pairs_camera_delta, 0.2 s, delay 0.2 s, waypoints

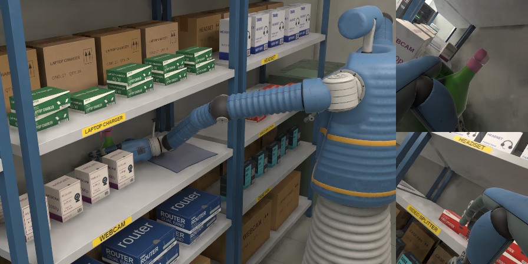R 586 -112 2759, -66 67 34, -74 -66 -13, 90, tips 27 17 198, 37 132 200, 7 133 200, -22 134 194. L -436 95 2196, -91 17 38, 34 -19 92, 123, tips 26 0 198, 37 -149 200, 7 -150 199, -22 -151 194. Camera 1893, -1 -94 -34

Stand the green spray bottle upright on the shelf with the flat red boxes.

R: position x=+0 y=+1 z=+0 rotation rx=-0.1 ry=+0.5 rz=+0.1 grip=-1 thumb thumb_x=+0 thumb_y=-1 thumb_z=+0 middle middle_x=+0 middle_y=+0 middle_z=+0 ring ring_x=+0 ring_y=+0 ring_z=+0 | L: position x=+18 y=+5 z=-15 rotation rx=+0.0 ry=+0.1 rz=+0.0 grip=-5 thumb thumb_x=+0 thumb_y=-3 thumb_z=+0 index index_x=+0 index_y=+0 index_z=+0 middle middle_x=+0 middle_y=+2 middle_z=+0 ring ring_x=+0 ring_y=+3 ring_z=+0
